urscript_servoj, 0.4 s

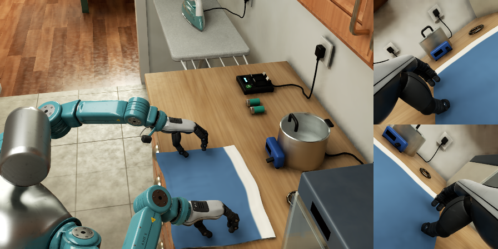R joints 92 129 -30 139 78 -78 68, 412 -505 941, 25 -24 -94, 66 -66 35, 42, tips 16 20 125, 21 76 125, 4 76 125. L joints 139 -20 -86 48 -95 47 -144, 640 -278 941, 16 -35 -93, -68 64 -35, 43, tips 15 -18 124, 21 -76 125, 4 -76 125. Torso joints 22. Camera -229 -841 1806, 66 45 -59, 56 -83 0
servoj([1.5977, 2.2536, -0.5284, 2.4311, 1.3621, -1.3615, 1.1912]) # right
rq_move(145) # right
set_thumb([0.016, 0.020, 0.125]) # right
set_index([0.021, 0.076, 0.125]) # right
set_middle([0.004, 0.076, 0.125]) # right
servoj([2.4234, -0.3427, -1.4991, 0.8421, -1.6551, 0.8147, -2.5145]) # left
rq_move(141) # left
set_thumb([0.015, -0.018, 0.124]) # left
set_index([0.021, -0.076, 0.125]) # left
set_middle([0.004, -0.076, 0.125]) # left
set_torso([0.022])

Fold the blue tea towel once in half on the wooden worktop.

servoj([1.5458, 2.2613, -0.4148, 2.3725, 1.6331, -1.4799, 1.1259]) # right
rq_move(110) # right
set_thumb([0.016, 0.007, 0.125]) # right
set_index([0.021, 0.077, 0.125]) # right
servoj([2.4802, -0.3569, -1.4821, 0.7856, -1.4627, 1.0324, -2.6312]) # left
rq_move(124) # left
set_thumb([0.014, -0.012, 0.125]) # left
set_torso([0.020])
